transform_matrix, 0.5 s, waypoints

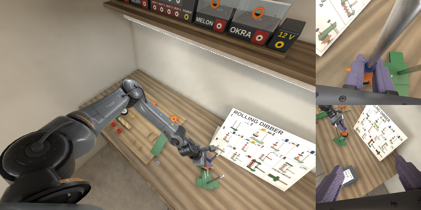R 542 -398 553, 30 66 -69, 94 -10 32, 94. L 536 75 81, 52 -49 -71, -68 -73 0, 20. Base. Camera 200 63 838, 32 52 -79, 85 -53 0
right matrix: -0.142 0.943 0.301 0.542 0.744 -0.099 0.661 -0.398 0.653 0.318 -0.688 0.553; gripper: 0.094
left matrix: 0.516 -0.684 0.516 0.536 -0.481 -0.729 -0.486 0.075 0.709 0.002 -0.705 0.081; gripper: 0.020
base: 0.000 0.000 0.000

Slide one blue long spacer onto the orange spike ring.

left matrix: 0.515 -0.684 0.517 0.536 -0.481 -0.730 -0.486 0.075 0.709 0.002 -0.705 0.069; gripper: 0.038
